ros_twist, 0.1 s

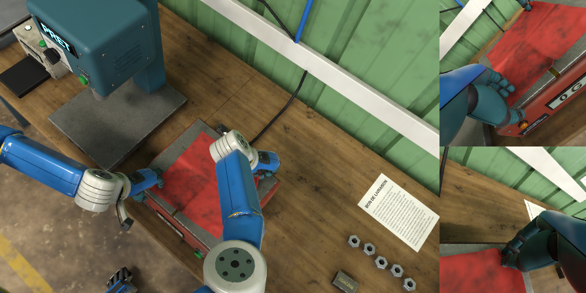R 719 -81 16, 0 0 -100, 77 -64 0, 0, tips 14 39 125, 21 51 126, 4 49 125. L 463 102 18, -5 0 -100, -100 0 5, 41, tips 16 -39 124, 21 -95 125, 4 -95 125. Base. Camera 305 -215 937, 39 26 -89, 65 -76 6

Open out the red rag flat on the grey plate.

right_twist: {linear: {x: 0.016, y: -0.018, z: 0.011}, angular: {x: 0.00, y: 0.00, z: 0.00}}
right_gripper: {position: 0.000}
right_thumb: {thumb_x: 0.000, thumb_y: 0.000, thumb_z: 0.000}
right_index: {index_x: -0.001, index_y: 0.011, index_z: 0.000}
right_middle: {middle_x: 0.000, middle_y: 0.000, middle_z: 0.000}
left_twist: {linear: {x: 0.000, y: 0.000, z: 0.000}, angular: {x: 0.00, y: 0.00, z: 0.00}}
left_gripper: {position: 0.041}
left_thumb: {thumb_x: 0.000, thumb_y: 0.000, thumb_z: 0.000}
left_index: {index_x: 0.000, index_y: 0.000, index_z: 0.000}
left_middle: {middle_x: 0.000, middle_y: 0.000, middle_z: 0.000}
cmd_vel: {linear: {x: 0.000, y: 0.000}, angular: {z: 0.00}}
